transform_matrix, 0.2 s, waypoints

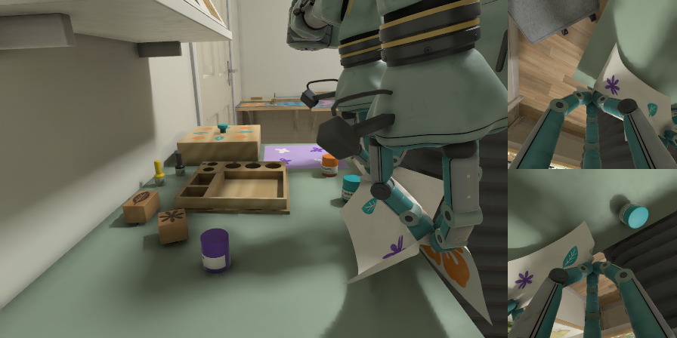R 313 157 116, -22 1 -97, -85 -49 19, 0, tips 0 -7 147, 7 4 148, -9 5 147. L 317 338 119, -22 0 -98, 84 -51 -19, 1, tips 0 8 147, 8 -4 147, -7 -5 147. Base. Camera 455 566 261, 10 -93 -35, -99 -10 -3
right matrix: 0.474 -0.851 -0.224 0.313 -0.873 -0.488 0.005 0.157 -0.114 0.194 -0.974 0.116; gripper: 0.000; thumb: 0.000 -0.007 0.147; index: 0.007 0.004 0.148; middle: -0.009 0.005 0.147
left matrix: 0.499 0.839 -0.218 0.317 0.860 -0.511 0.002 0.338 -0.110 -0.188 -0.976 0.119; gripper: 0.001; thumb: 0.000 0.008 0.147; index: 0.008 -0.004 0.147; middle: -0.007 -0.005 0.147
base: 0.000 0.000 0.000

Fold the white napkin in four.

right matrix: 0.459 -0.809 -0.367 0.253 -0.869 -0.494 0.001 0.154 -0.182 0.319 -0.930 0.125; thumb: 0.000 0.006 0.140; index: -0.009 -0.006 0.137; middle: 0.007 -0.004 0.138
left matrix: 0.469 0.806 -0.361 0.258 0.864 -0.504 -0.002 0.338 -0.184 -0.311 -0.932 0.129; gripper: 0.000; thumb: 0.000 -0.004 0.140; index: -0.008 0.005 0.138; middle: 0.008 0.004 0.137
